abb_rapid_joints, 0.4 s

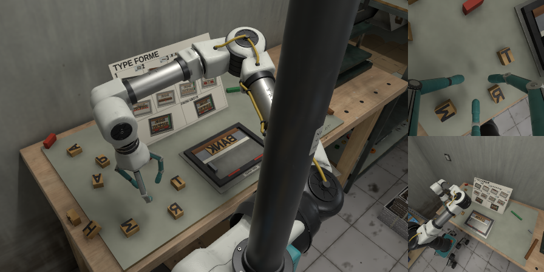R joints 114 28 -107 110 -79 91 46, 421 -81 93, 2 -24 -97, -85 -52 11, 50, tips 0 -31 199, 27 16 200, -27 15 200. Torso joints 323. Base. Camera -116 242 854, 53 -52 -67, -66 -75 5
MoveAbsJ [114.1,28.0,-106.8,109.9,-78.8,91.1,46.1], vmax, fine, tool0;
g_MoveTo 50.2;
Set_thumb [0.0,-31.3,199.3];
Set_index [27.3,16.1,199.6];
Set_middle [-27.5,15.4,199.7];
Set_torso [322.8];
Set_base [0.0,0.0,0.0];

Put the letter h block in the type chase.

MoveAbsJ [112.4,6.5,-107.7,91.6,-76.7,98.3,46.3], vmax, fine, tool0;
Set_thumb [0.0,-31.2,199.3];
Set_index [27.8,15.8,199.8];
Set_middle [-27.6,15.4,199.7];
